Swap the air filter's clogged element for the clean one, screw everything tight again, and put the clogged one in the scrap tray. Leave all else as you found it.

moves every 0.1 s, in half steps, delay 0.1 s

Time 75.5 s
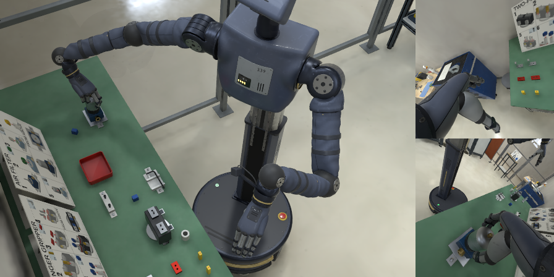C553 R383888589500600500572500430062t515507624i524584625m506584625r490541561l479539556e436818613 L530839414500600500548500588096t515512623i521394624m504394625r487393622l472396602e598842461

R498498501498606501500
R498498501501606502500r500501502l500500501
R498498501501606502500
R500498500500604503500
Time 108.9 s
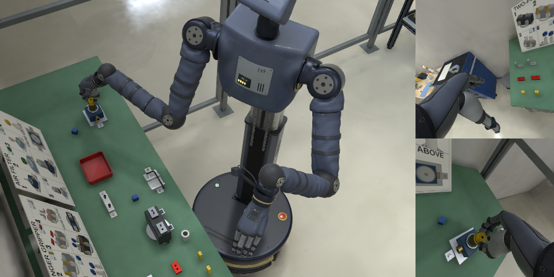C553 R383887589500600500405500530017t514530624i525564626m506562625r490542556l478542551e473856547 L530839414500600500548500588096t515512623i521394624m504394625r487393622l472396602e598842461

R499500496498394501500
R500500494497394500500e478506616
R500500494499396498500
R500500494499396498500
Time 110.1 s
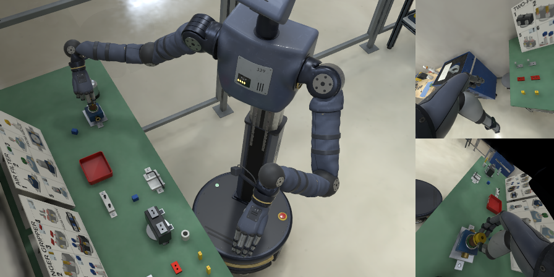C553 R382887589499600500543500410018t515528624i524562626m506560624r490543556l478542551e446835607 L530839414500600500548500588096t515512623i521394624m504394625r487393622l472396602e598842461

R504498499500398500500
R503498500501396502500t505531488m499491496
R501498502501394502500e466464479
R501498502500402500500e472456498
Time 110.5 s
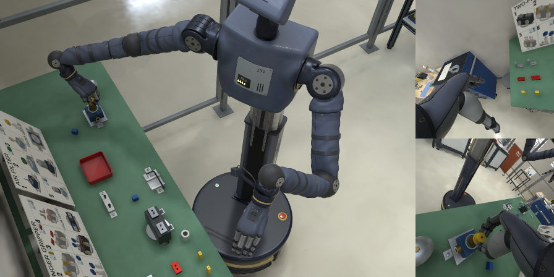C553 R383887588500600499595500467018t516528624i524562626m506560624r490543556l478542551e433824603 L530839414500600500548500588096t515512623i521394624m504394625r487393622l472396602e598842461

R501500502500440500500
hold
R500500503500498500500
hold
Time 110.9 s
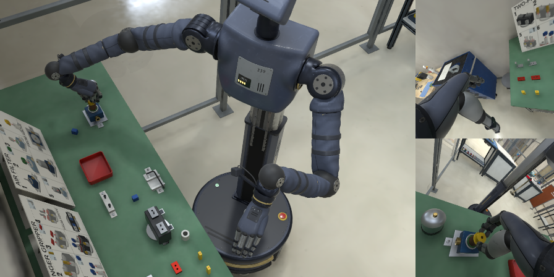C553 R383887588500600500599500514017t516529624i524563626m506560624r490543556l478542551e430818603 L530839414500600500548500588096t515512623i521394624m504394625r487393622l472396602e598842461

Rt503530488i496482493
Rt502523492i497486495m500493497
Rt501508498i499495499m500498499e497492503
R500500500500504500500t501499500i501501500m500501500
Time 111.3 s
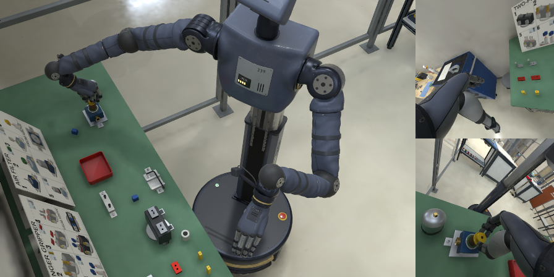C553 R383887589500600499599500515018t516529624i523563626m505560624r490543556l478542551e429818603 L530839414500600500548500588096t515512623i521394624m504394625r487393622l472396602e598842461

R500500500500508500500t501498500i501502500m500502500e497492503
R498500501500516500500t501497500i500503500m500503500e495490504
R498500501501550502500t500497500i500504500m500505500e499486511
R500500500500586500500t500493500i500508500m500511501r500498504l500499504
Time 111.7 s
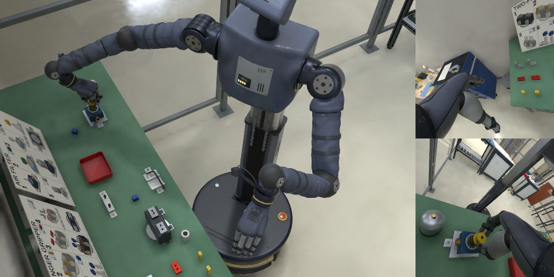C553 R383887589500600500600500503024t516525624i524566626m505563624r490543556l478542551e429815604 L530839414500600500548500588096t515512623i521394624m504394625r487393622l472396602e598842461

R501500502500604500500t499495500m501509501l500499503
R501500502498606501500t499498500i499504499r500498507l501498506
R500500500498604501500r500500504l500499503
R502498499500606500500r500500504l500500503
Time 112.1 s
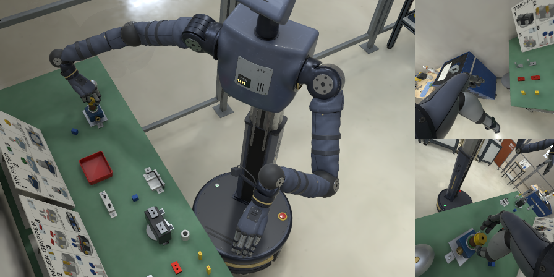C553 R383887589500600500580500440037t516520624i524573626m506573625r490541560l478540555e434817612 L530839414500600500548500588096t515512623i521394624m504394625r487393622l472396602e598842461

R500498500500606500500l500500502
R500498503498606501500r500500502
R500498503498606501500
R501498502501606502500r500499501l501500501
